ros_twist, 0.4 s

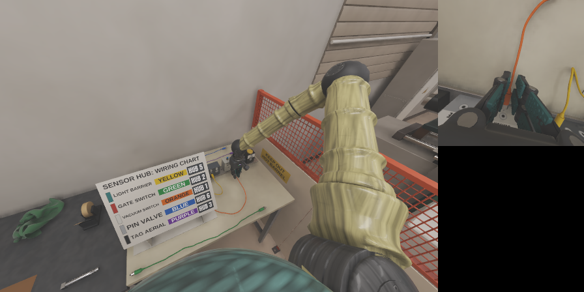R 626 -385 929, 2 0 -100, 1 100 0, 14. Base. Camera 128 -37 1678, 69 -32 -65, -42 -91 0

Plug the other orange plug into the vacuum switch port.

twist: {linear: {x: 0.011, y: 0.001, z: -0.006}, angular: {x: 0.00, y: 0.00, z: 0.00}}
gripper: {position: 0.000}
cmd_vel: {linear: {x: 0.000, y: 0.000}, angular: {z: 0.000}}
